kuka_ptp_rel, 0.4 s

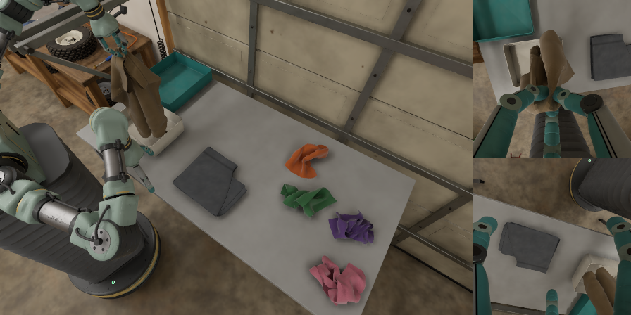R joints 95 68 -65 127 -129 147 94, 344 -334 1217, 0 0 -100, 0 100 0, 142, tips 0 -82 147, 71 41 147, -71 41 147. L joints 125 20 -100 75 -104 113 -37, 558 91 1345, 20 -4 -98, 55 -82 15, 4, tips 0 7 147, 10 -7 148, -9 -5 148. Torso joints 487. Base. Camera 296 -882 1959, 36 42 -83, 75 -66 0

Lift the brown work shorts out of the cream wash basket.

L: PTP_REL {A1 4.87, A2 2.02, A3 4.72, A4 -0.23, A5 1.34, A6 -2.69, A7 -5.23}
L: GRIP(50.0)
